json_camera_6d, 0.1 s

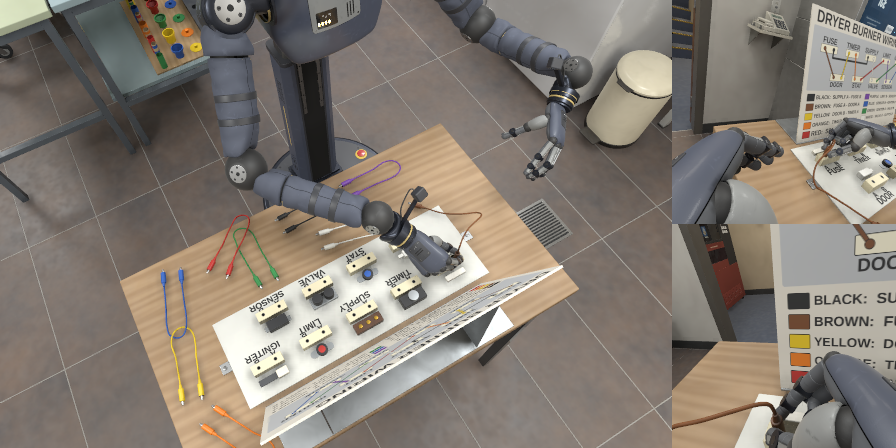R 276 71 1173, 69 8 72, 43 76 -50, 0, tips 15 35 124, 16 57 125, 7 45 63, -11 43 56, -22 42 51. L 422 -164 1183, -74 52 43, -27 -81 53, 96, tips 15 12 123, 21 -106 124, 4 -106 125, -13 -107 122, -28 -104 102. Camera 1131, -4 -46 -89
{"right": {"position": [0.276, 0.071, 1.173], "rotation": [0.581, -0.650, -0.489, 0.427, 0.755, -0.497], "gripper": 0.000, "thumb": [0.015, 0.035, 0.124], "index": [0.016, 0.057, 0.125], "middle": [0.007, 0.045, 0.063], "ring": [-0.011, 0.043, 0.056], "little": [-0.022, 0.042, 0.051]}, "left": {"position": [0.422, -0.164, 1.183], "rotation": [-0.621, -0.275, -0.733, -0.267, -0.806, 0.529], "gripper": 0.096, "thumb": [0.015, 0.012, 0.123], "index": [0.021, -0.106, 0.124], "middle": [0.004, -0.106, 0.125], "ring": [-0.013, -0.107, 0.122], "little": [-0.028, -0.104, 0.102]}}

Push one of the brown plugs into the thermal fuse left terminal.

{"right": {"position": [0.276, 0.071, 1.171], "rotation": [0.579, -0.651, -0.490, 0.426, 0.755, -0.499], "gripper": 0.000, "thumb": [0.016, 0.051, 0.118], "index": [0.019, 0.040, 0.118], "middle": [0.007, 0.045, 0.064], "ring": [-0.010, 0.043, 0.056], "little": [-0.021, 0.042, 0.052]}, "left": {"position": [0.422, -0.165, 1.183], "rotation": [-0.622, -0.275, -0.733, -0.267, -0.806, 0.529], "gripper": 0.096, "thumb": [0.015, 0.012, 0.123], "index": [0.021, -0.106, 0.124], "middle": [0.004, -0.106, 0.125], "ring": [-0.013, -0.107, 0.122], "little": [-0.028, -0.104, 0.102]}}
